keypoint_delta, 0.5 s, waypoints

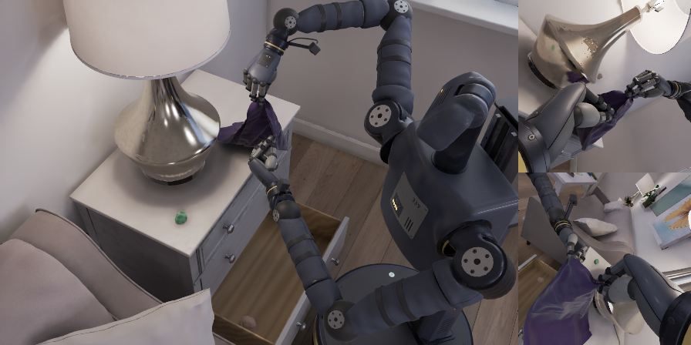R 7 1008 1160, -19 98 -5, -48 -13 -87, 0, tips 17 42 124, 26 51 126, 6 46 124, -10 43 56, -22 42 51. L 40 1082 1067, 30 -19 94, 95 3 -30, 0, tips 14 -40 126, 25 -48 125, 6 -51 127, -10 -43 56, -22 -42 51. Camera 2007, 1 75 66, 100 -1 0

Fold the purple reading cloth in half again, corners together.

R494460537487497480480492487t502530484i492482492m499487492r500500500l500500500 L500416508483524509482524506t506460480i493517491m498521487r499500500l501501500
